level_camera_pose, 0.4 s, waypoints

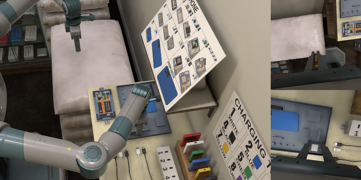R 66 1196 713, 0 100 -2, 20 -2 -98, 46. L -246 1079 1110, 0 100 0, 22 0 -98, 10. Base. Camera 1219, 4 79 62, 100 -5 0
R517799428500600498520498402046 L438770528500600500522500402010 B500500500

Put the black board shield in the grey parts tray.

R517800429500600498520498402050 L438770528500600499522499403000
